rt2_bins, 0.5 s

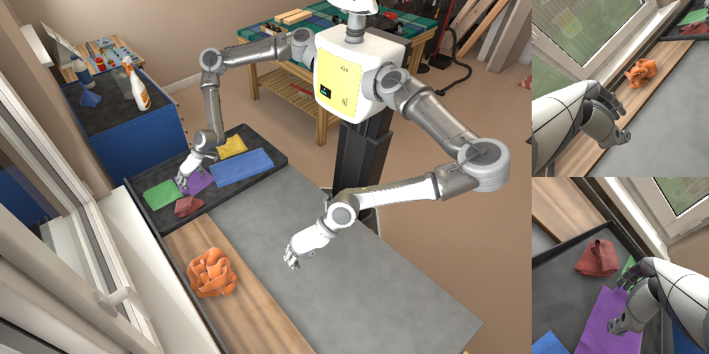R 698 -279 59, -5 -20 -98, 100 5 -6, 68, tips 12 7 134, 25 92 135, 6 92 135, -11 92 131. L 616 375 201, 0 0 -100, -94 33 0, 30, tips 15 -28 135, 24 -74 136, 6 -74 135, -11 -74 132. Base. Camera 943 739 1061, -37 -59 -72, -81 59 -7

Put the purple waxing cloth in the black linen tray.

0 124 134 112 101 112 123 144 129 135 128 128 121 128 128 122 128 128 122 128 128 128 128 128 128 128 182 128 128 128 128 128 128 128 128 128 128 128 128 128 128 128
